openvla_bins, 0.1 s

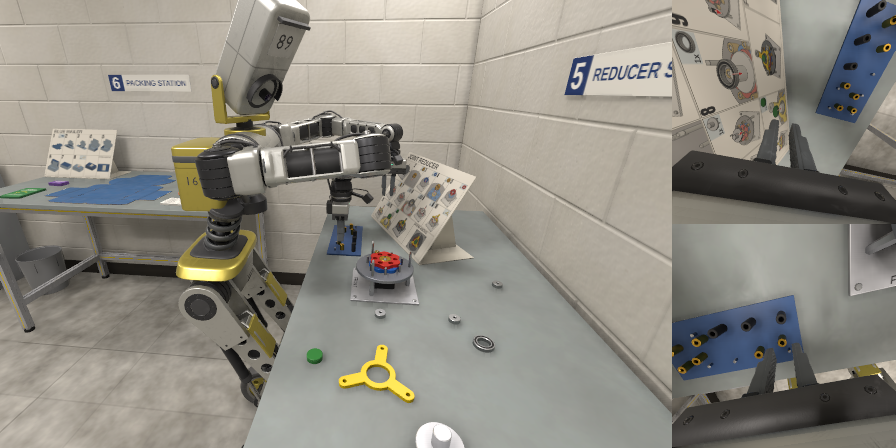R 16 36 1039, -1 93 38, -9 38 -92, 23. L 188 -116 1178, 0 93 38, -100 -3 6, 16. Base. Camera 485, 1 -93 -38

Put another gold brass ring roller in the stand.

128 129 129 127 127 128 54 128 128 128 128 128 128 37 128 128 128
